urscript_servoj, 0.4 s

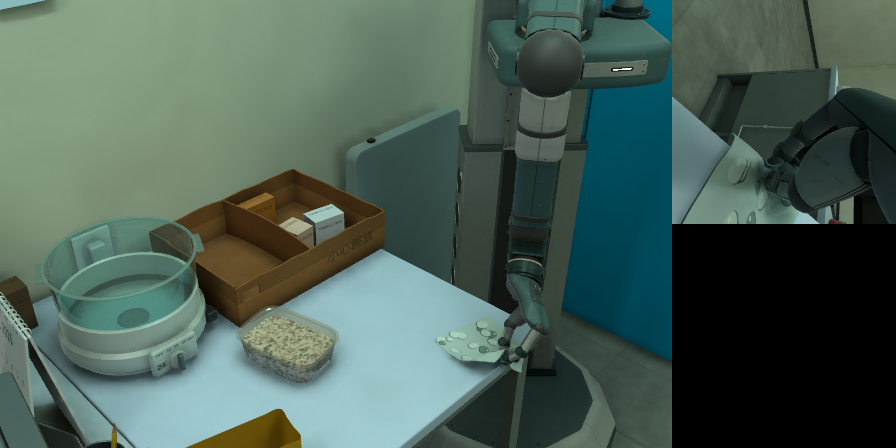R joints 15 93 111 -77 -51, 443 -118 736, 29 -56 -78, 92 40 5, 0, tips 13 42 122, 21 53 125, 4 53 124. Torso joints 812. Camera 1446 -367 1600, -86 -3 -51, -2 100 -3
servoj([0.2583, 1.6203, 1.9286, -1.3495, -0.8877])
rq_move(255)
set_thumb([0.013, 0.042, 0.122])
set_index([0.021, 0.053, 0.125])
set_middle([0.004, 0.053, 0.124])
set_torso([0.812])

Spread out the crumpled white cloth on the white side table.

servoj([0.2589, 1.6079, 1.9388, -1.3368, -0.8886])
set_thumb([0.016, 0.050, 0.119])
set_index([0.020, 0.045, 0.121])
set_middle([0.004, 0.051, 0.123])
